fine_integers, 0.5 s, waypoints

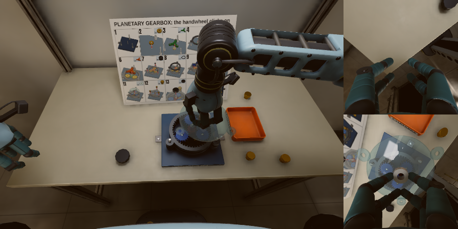R 380 -84 143, 0 -1 -100, -88 -48 0, 26, tips 19 -21 131, 19 22 131, -19 6 126, -19 -6 126. L 290 371 134, 0 0 -100, -65 -76 0, 28, tips 19 22 131, 19 -23 131, -19 -22 131, -19 21 131. Base. Head -1 56. Camera 124 0 537, 56 -1 -83, -2 -100 0
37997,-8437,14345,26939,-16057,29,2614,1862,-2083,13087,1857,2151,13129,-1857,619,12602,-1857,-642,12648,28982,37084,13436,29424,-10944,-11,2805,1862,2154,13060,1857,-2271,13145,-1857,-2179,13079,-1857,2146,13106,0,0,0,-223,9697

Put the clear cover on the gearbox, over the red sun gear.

37529,-5400,12935,27330,-15551,-27,1159,1862,-649,12612,1857,-36,12334,-1857,210,12415,-1857,-234,12400,28943,37037,13454,29414,-10941,-3,2827,1862,2231,13061,1857,-2277,13140,-1857,-2204,13086,-1857,2153,13101,7,11,-3,-217,9695
